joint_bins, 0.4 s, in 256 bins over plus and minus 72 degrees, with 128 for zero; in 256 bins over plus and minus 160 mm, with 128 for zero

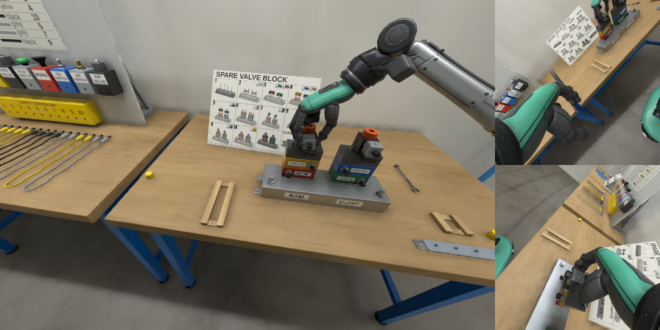R joints 94 57 -60 93 108 -86 -32, 528 -210 202, -7 -3 -100, 34 94 -5, 22, tips 14 31 123, 24 67 125, 6 68 125, -10 43 56, -22 42 51. L joints 99 124 -41 134 133 -84 -8, 269 330 302, -1 0 -100, -86 50 1, 55, tips 15 -12 124, 24 -81 125, 6 -82 126, -9 -40 66, -22 -39 59. Torso joints 177. Base. Camera 183 -10 429, 76 -10 -65, -11 -99 2

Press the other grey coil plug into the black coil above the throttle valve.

128 127 128 128 128 128 129 18 128 128 128 128 128 128 128 128 128 128 128 128 128 128 128 128 128 128 128 128 128 128 145 128 128 128 128 128 128 128 128 128 128 128 128 128 128 128 128 128 128 128
